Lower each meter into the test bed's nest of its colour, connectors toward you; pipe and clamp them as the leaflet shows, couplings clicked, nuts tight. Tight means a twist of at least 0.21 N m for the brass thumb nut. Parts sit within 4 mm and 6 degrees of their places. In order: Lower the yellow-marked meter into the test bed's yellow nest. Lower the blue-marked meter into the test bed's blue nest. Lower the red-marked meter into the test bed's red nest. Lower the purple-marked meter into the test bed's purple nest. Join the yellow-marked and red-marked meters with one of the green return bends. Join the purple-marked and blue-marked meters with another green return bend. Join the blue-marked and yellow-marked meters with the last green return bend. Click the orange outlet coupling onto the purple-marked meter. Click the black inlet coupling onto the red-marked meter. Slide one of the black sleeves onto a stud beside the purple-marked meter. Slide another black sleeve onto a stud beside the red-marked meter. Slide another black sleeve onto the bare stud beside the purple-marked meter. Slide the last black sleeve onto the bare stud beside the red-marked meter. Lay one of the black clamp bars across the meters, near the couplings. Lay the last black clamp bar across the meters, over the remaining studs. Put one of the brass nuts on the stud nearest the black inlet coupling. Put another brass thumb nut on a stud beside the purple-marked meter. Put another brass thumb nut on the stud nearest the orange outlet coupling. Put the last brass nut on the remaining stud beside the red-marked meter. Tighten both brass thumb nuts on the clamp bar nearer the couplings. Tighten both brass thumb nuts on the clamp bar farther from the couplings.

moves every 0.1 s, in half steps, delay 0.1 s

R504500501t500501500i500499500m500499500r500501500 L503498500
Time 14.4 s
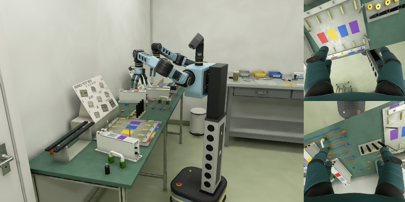C518 R503599744502600501445502416112t519434631i519566631m481566631r481434631e558576789 L471603668500600501555499583112t519566631i519434631m481434631r481566631e515563607

R508508518500498500500t500512500i500488500m500488500r500512500e510500516
R514524544500496500500e528494541
R519540575500494500500t500511500i500489500m500489500r500511500e550490567
R525554602500492500500t500504500i500497500m500497500r500503500e568484580
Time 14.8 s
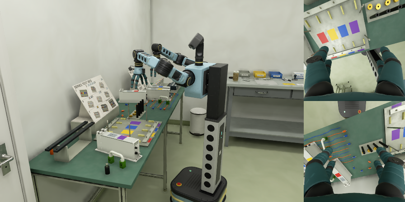C518 R504601749501600501447502415093t519446631i519555632m481555632r481445632e561575794 L471603668500600501555499583112t519566631i519434631m481434631r481566631e515563607

R529562616500490500500t500510501i500485502m500485502r500515502e578486584
R532566621500490500500t500504500i500496500m500496500r500504500e581500581
R532566621500488500500i500498499m500498499r500502499
R532566621498490499500t500501499i500499499m500499499r500501499
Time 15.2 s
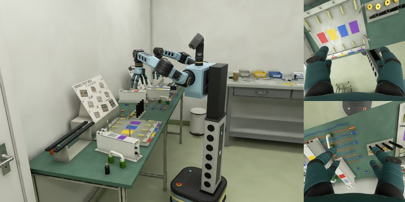C518 R508610765501600501451501413079t519452632i519547633m481547633r481453633e570574804 L471602668500600501555499583112t519566631i519434631m481434631r481566631e515563607

R532568621500488500500t500515499i500478499m500478499r500522499
R533570624500490500500t500501500i500498500m500498500r500501500
R533572624501490498500t500496500i500504499m500504499r500496499
R533570624501490498500e565534538
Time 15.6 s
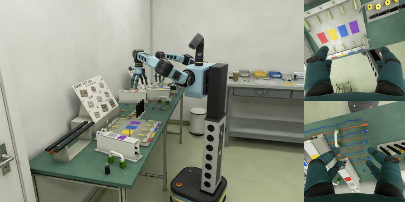C518 R513622786501600500457500410070t519456632i519542632m481542632r481458632e584582817 L471603668500600501555499583112t519566631i519434631m481434631r481566631e515564607

R533570624501490498500
R534568622502488501500
R532568621502488501500
R532568621502488501500
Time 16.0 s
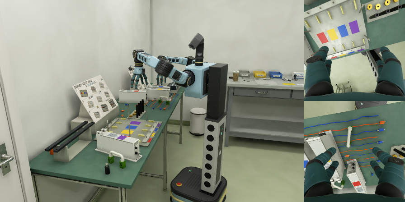C518 R516632802501600500462501408081t519451631i519548631m481548631r481452631e592585820 L471603668500600501555499583112t519566631i519434631m481434631r481566631e515564607

R532562613501490498500
R528554602503492500500
R522540575
hold
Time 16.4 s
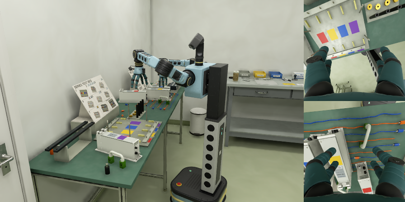C518 R521642821501600500467501406081t519451631i519549631m481549631r481451631e601591823 L471602668500600501555499583112t519566631i519434631m481434631r481566631e515564607

R507510519
hold
R502500501500500500500
L503500500
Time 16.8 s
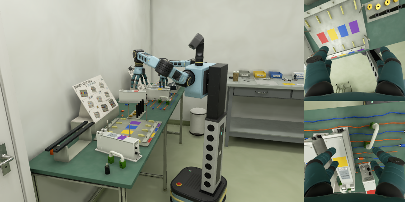C518 R522644824501600501468501405081t519451631i519549631m481549631r481451631e601592824 L471602668500600501555499583112t519566631i519434631m481434631r481566631e515563607

hold
hold
L504500501503500500500
L509504511508500497500
L516512527520502489500e494516495
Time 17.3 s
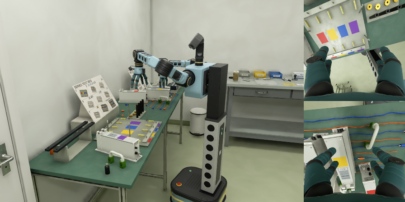C518 R522644824501600501468501405081t519451631i519549631m481549631r481451631e601592824 L471603668500600501555499583112t519566631i519434631m481434631r481566631e515564607

L528518551537502479500e491528492
L539518577556502469500e488544487
L552510604575498457500e482564484
L561492628594496444500e479580484
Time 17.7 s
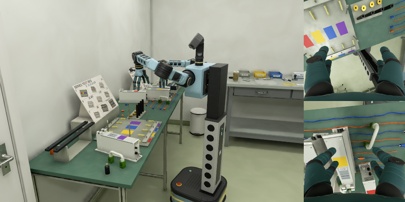C518 R522644824501600501468501405081t519451631i519549631m481549631r481451631e601592824 L475606677512597521554476580112t519566631i519434631m481434631r481566631e514567605

L567462646609490430500e474600488
L563424656620484417500e470614495
L549382654628476399500e466634505
L522348639628470381500e462644520
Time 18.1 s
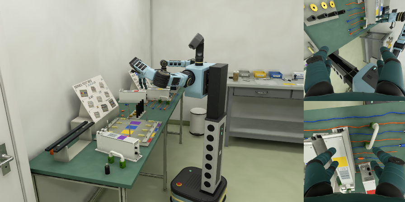C518 R522644824501600501468501405081t519451631i519549631m481549631r481451631e601592824 L486601700539562568532421553112t519566631i519434631m481434631r481566631e511580603

L484328619622466360500e459658541
L442334600611466339500e458660564
L406366596590474321500e459656584
L388424607562486304500e461650612
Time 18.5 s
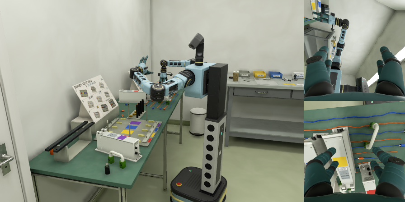C518 R522644823501600501468501405081t519451631i519549631m481549631r481451631e601591824 L483572722534467588449415487112t519566631i519434631m481434631r481566631e503608611

L399488643529506297500e461638636
L441538693493528301500e460614662
L499556735463556306500e453574687
L567554760439578314500e446524705
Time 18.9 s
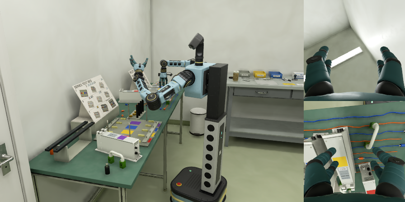C518 R522644824501600501468501405081t519451631i519549631m481549631r481451631e601591824 L470571747489446584401504490112t519566631i519434631m481434631r481566631e496626633

L623564758417584330500e446476705
L646602728391570357500e452434686
L641646676368548390500e461404660
L626672615354530421500e471384634
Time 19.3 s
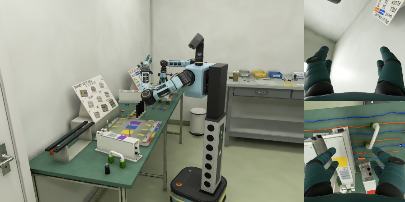C518 R522644824501600501468501405081t519451631i519549631m481549631r481451631e601591824 L487584784502499600437577502112t519566631i519434631m481434631r481566631e489621662

L604674551350514444500e483376617
R501498496 L582654497353502462500e494372604
L558624455360490478500e506374593
L537588427370482490500e516382583
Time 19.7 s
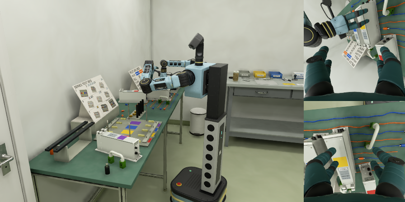C518 R522644824501600501468501405081t519451631i519549631m481549631r481451631e601592824 L501607791515560579456575451112t519566631i519434631m481434631r481566631e486607675

L517556411382476501500e523390568
L503528405397474508500e528398562
L494506410413474512500e529416549
L490492420429474512500e530430545
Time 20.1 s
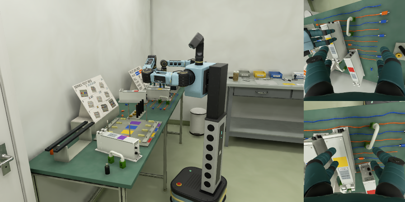C518 R522644824501600501468501405081t519451631i519549631m481549631r481451631e601591824 L503618777508596526467528410112t519566631i519434631m481434631r481566631e490587688

L491482434444478512500e526444534
L494482449460482510500e521456524
L496486468475490507500e514476515
L497492482488494505500e508490509
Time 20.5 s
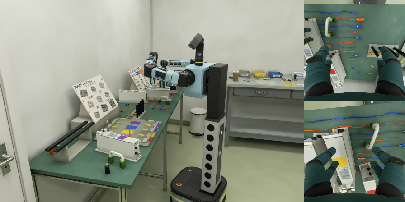C518 R522644824501600501468501405081t519451631i519549631m481549631r481451631e601592824 L502616769501600502476502403112t519566631i519434631m481434631r481566631e493580691

Le505496507
hold
hold
hold
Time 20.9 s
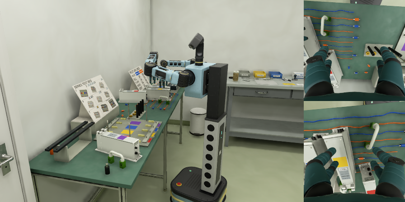C518 R522644824501600501468501405081t519451631i519549631m481549631r481451631e601592824 L502616768500600499477499403112t519566631i519434631m481434631r481566631e493579692

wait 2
L502498494
hold
L501498493
hold
L501498496
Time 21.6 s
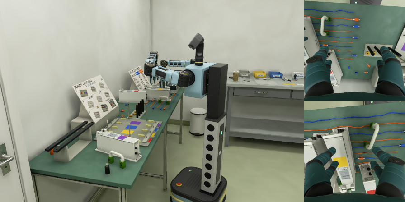C518 R522644824501600501468501405081t519451631i519549631m481549631r481451631e601592824 L502616768500600499477499403112t519566631i519434631m481434631r481566631e493579691

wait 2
B501499500
B503493501
B508484501
B513473502
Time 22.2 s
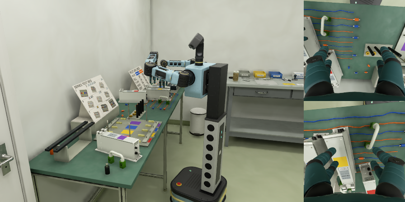C518 R522643825501600501468501405081t519451631i519549631m481549631r481451631e601592827 L502616768500600500477500403112t519566631i519434631m481434631r481566631e493579694

B518463503
B522454504
B525447504
B528442504
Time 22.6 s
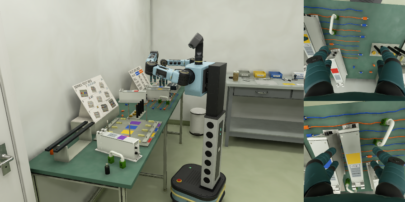C518 R523644839501600501468501405081t519451631i519549631m481549631r481451631e602592840 L503616783500600499478500403112t519566631i519434631m481434631r481566631e495579707

B529439504
B530438505
B530439505
B529441505
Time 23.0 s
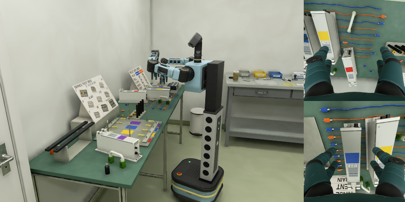C518 R525644866501600501470501405081t519451631i519549631m481549631r481451631e604592867 L506616809500600499479499402112t519566631i519434631m481434631r481566631e498579733

B526445504
B523451504
B520459503
B516468502
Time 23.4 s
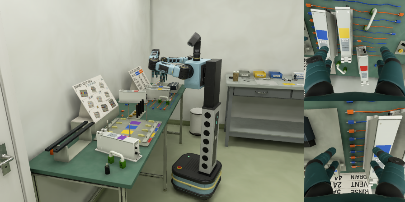C518 R526644890501600500471501404081t519451631i519549631m481549631r481451631e605591892 L508616834500600499480499402112t519566631i519434631m481434631r481566631e501579756

B510478501
B505489501
hold
hold
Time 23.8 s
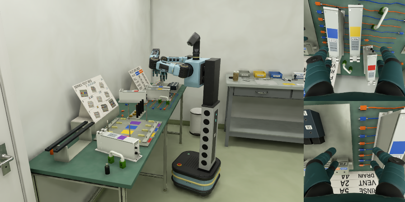C518 R526644901501600500471501404081t519451631i519549631m481549631r481451631e605591903 L508616844500600499481499402112t519566631i519434631m481434631r481566631e502579766

L500498494500500500500
hold
hold
hold
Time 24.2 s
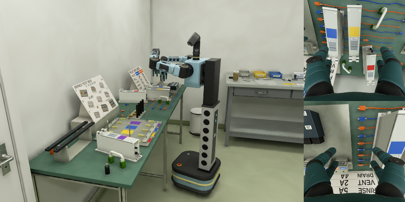C518 R526644900501600501471501404081t519451631i519549631m481549631r481451631e605591903 L508616843500600499481499402112t519566631i519434631m481434631r481566631e502579767

hold
hold
L501528493t500492500i500508500m500508500r500492500
L501558496t500488500i500512500m500512500r500488500
